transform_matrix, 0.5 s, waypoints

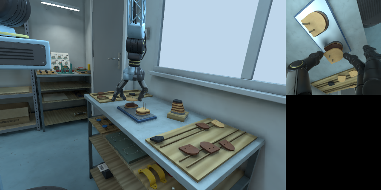R 560 48 81, 5 11 -99, -85 53 2, 62, tips 0 -44 175, 30 98 175, 0 41 178, -30 95 176. Base. Camera 134 -631 307, 57 78 -25, 81 -58 7
matrix: -0.532 -0.845 0.051 0.560 -0.838 0.534 0.113 0.048 -0.123 0.018 -0.992 0.081; gripper: 0.062; thumb: 0.000 -0.044 0.175; index: 0.030 0.098 0.175; middle: 0.000 0.041 0.178; ring: -0.030 0.095 0.176
base: 0.000 0.000 0.000

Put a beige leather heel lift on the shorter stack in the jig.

matrix: -0.532 -0.845 0.051 0.560 -0.838 0.534 0.113 0.048 -0.123 0.018 -0.992 0.069; gripper: 0.049; thumb: 0.000 -0.039 0.175; middle: 0.000 0.033 0.176
